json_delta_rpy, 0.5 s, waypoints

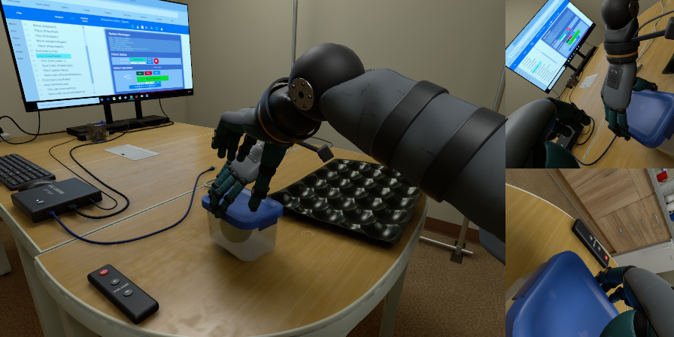R 523 -252 850, 22 -30 -93, 81 59 0, 96, tips 14 -18 120, 21 113 120, 5 112 124, -13 104 121, -28 102 104. L 528 -83 975, 28 -32 -91, -15 92 -37, 90, tips 15 6 124, 21 -99 125, 4 -100 125, -13 -100 122, -27 -99 105. Camera 564 331 1132, -10 -94 -33, -99 11 0

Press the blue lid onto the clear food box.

{"right": {"position": {"x": 1.1, "y": -42.2, "z": 1.9}, "rotation": {"roll": -0.2, "pitch": -0.5, "yaw": 21.8}, "thumb": {"thumb_x": -3.4, "thumb_y": 19.1, "thumb_z": 4.1}, "index": {"index_x": -0.4, "index_y": -18.1, "index_z": 5.6}, "middle": {"middle_x": -0.5, "middle_y": -11.2, "middle_z": 1.3}, "ring": {"ring_x": 0.5, "ring_y": -3.4, "ring_z": 1.5}, "little": {"little_x": -0.2, "little_y": 1.6, "little_z": -0.7}}, "left": {"position": {"x": 0.0, "y": 0.2, "z": -0.2}, "thumb": {"thumb_x": 0.1, "thumb_y": -0.1, "thumb_z": 0.0}, "middle": {"middle_x": 0.0, "middle_y": 0.2, "middle_z": 0.0}, "ring": {"ring_x": 0.1, "ring_y": -0.5, "ring_z": -0.1}, "little": {"little_x": -0.2, "little_y": -1.4, "little_z": -0.3}}}
